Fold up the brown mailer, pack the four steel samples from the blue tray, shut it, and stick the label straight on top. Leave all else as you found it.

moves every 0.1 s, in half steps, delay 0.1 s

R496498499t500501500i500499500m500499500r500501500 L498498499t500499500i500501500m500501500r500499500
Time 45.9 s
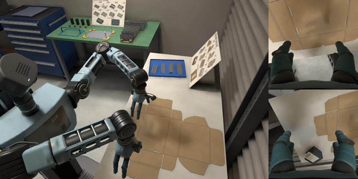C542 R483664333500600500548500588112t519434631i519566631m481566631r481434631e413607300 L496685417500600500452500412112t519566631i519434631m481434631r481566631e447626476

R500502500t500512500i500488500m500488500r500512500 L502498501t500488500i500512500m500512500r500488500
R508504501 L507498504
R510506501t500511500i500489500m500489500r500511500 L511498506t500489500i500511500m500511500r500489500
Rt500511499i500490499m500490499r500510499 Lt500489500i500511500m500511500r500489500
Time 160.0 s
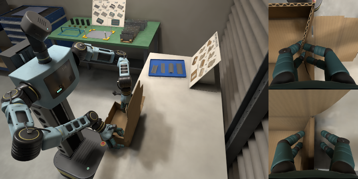C542 R468711379566573483475501403040t518471631i519528631m481527631r481460631e394633333 L476710441499600500530500595000t519483615i519469634m481475634r481489613e462663515

R497502501499502502500r500510500
R498500499r500511500
R498500499499500502500i500498500m500499500r500500499
R498498499499500502500t500504499i500493499m500493499r500502499
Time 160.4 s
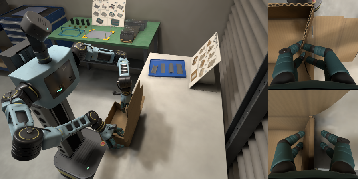C542 R468711379565574483474501403040t518472631i519528631m481528631r481466632e395632333 L476710441499600500530500595000t519483615i519469634m481475634r481489613e462663515

R498498499501500504500t501500500i500501500m500501500r500507499
Rr500510500
R499498502501500504500r500511500
Rt500499500i500502500r500509499
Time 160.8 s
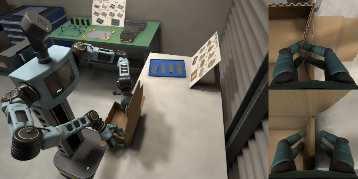C542 R468711379563576484475501403038t519472631i519527631m481527631r481469631e395632334 L476710441499600500530500595000t519483615i519469634m481475634r481489613e462663515

R500496500r500507499
R498496499r500506499
R498496499
R497496501
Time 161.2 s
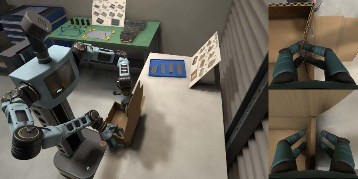C542 R468711379563576484474500403040t519472631i519528631m481528631r481473631e395631334 L476710441499600500530500595000t519483615i519469634m481475634r481489613e462663515

R497496501501500503500r500503500
R497496503501500504500r500502500
R497496503502500507500r500501500
R497498503501500509500
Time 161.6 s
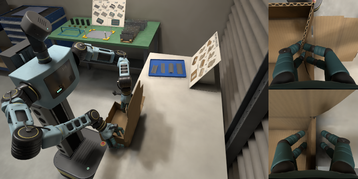C542 R468710379562577484474500403040t519472631i519528631m481528631r481474631e395631334 L476710441499600500530500595000t519483615i519469634m481475634r481489613e462663515

R497498503501500509500r500501499
R497498503501500509500r500500499
R497498503502500507500
R497498503502500507500
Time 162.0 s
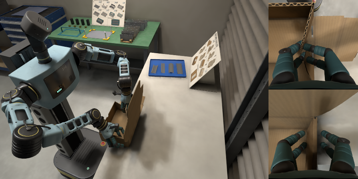C542 R468710380558580485474500403040t519472631i519528631m481528631r481473631e396630334 L476710441499600500530500595000t519483615i519469634m481475634r481489613e462663515

R495498503502500507500r500501500
R495496503501500509500r500500501
R497496503501500509500r500500501
R497496503501500509500
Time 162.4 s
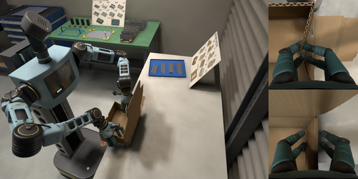C542 R467710381554583486474500403040t519472631i519528631m481528631r481472631e396629335 L476710441499600500530500595000t519483615i519469634m481475634r481489613e462663515

R497498503503500505500r500501499
Rr500501499
hold
hold
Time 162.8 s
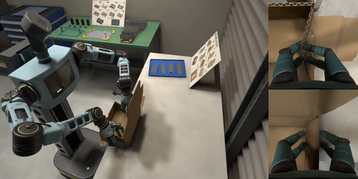C542 R467710381552585486474500403040t519472631i519528631m481528631r481471631e396628335 L476710441499600500530500595000t519483615i519469634m481475634r481489613e462663515

hold
hold
R497500501
hold
Rr500502500
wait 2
R498498499496500499500
R501496498493500496500 L497504501503500497500
R503496499490500493500
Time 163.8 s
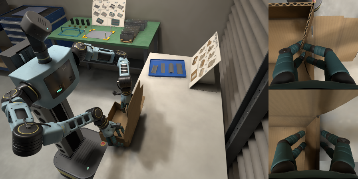C542 R467710381552584486474500403040t519472631i519528631m481528631r481472631e396628335 L476710441499600500530500595000t519483615i519469634m481475634r481489613e462663515

R505496497488498492500
R505496497486498491500 L497504501503500497500
R505496497486498491500 L497504501504502495500
R503496499486500491500
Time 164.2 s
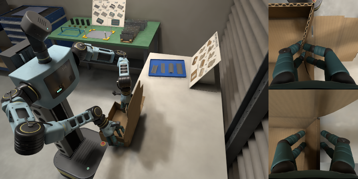C542 R468709381556581481475494403040t519472631i519528631m481528631r481472631e398628337 L476710441501600499530500595000t519483615i519469634m481475634r481489613e462663516

R503494497488500492500 L497504501504502495500
R503496497488500492500 L497504501504500495500
R505496497488498492500 L497504501502500494500
R504496499488498492500e513496512 L497504501502500494500
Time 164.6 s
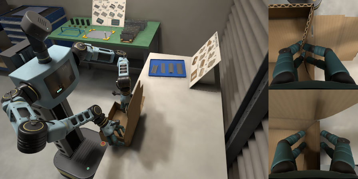C542 R469708380559577475475489404040t519472631i519528631m481528631r481472631e400629338 L476710441503600499531500595000t518483615i519469634m481475634r481489613e462663516

R505494497488498492500 L499504502502500494500
R505494497487500489500 L499504502504500493500
R503496497486500491500r500502500
R503496497486500491500 L499506502504500493500
